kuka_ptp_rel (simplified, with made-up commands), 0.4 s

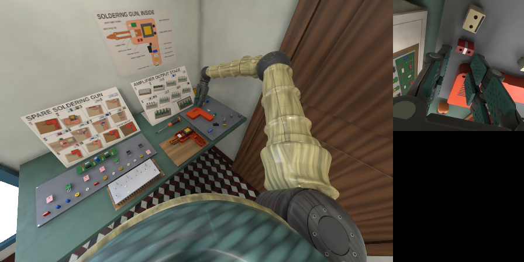R joints 107 41 42 62 -37 -70 -107, 886 -432 847, -11 35 -93, -96 -29 0, 31. Torso joints 606. Base. Head -27 47. Camera 122 -36 1454, 61 -30 -73, -45 -89 0

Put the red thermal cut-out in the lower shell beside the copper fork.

PTP_REL {A1 0.18, A2 -0.15, A3 -0.26, A4 0.07, A5 -0.19, A6 -0.15, A7 0.30}
GRIP(14.7)
